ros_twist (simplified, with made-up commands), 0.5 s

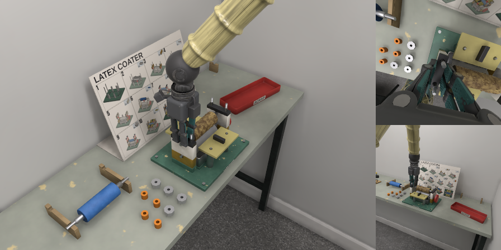R 720 -291 141, 0 0 -100, -27 -96 0, 20. Base. Camera 432 397 792, 29 -72 -63, -93 -37 0

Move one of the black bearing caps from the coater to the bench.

twist: {linear: {x: 0.001, y: -0.001, z: 0.043}, angular: {x: 0.00, y: 0.00, z: 0.00}}
gripper: {position: 0.000}
cmd_vel: {linear: {x: 0.000, y: 0.000}, angular: {z: 0.000}}
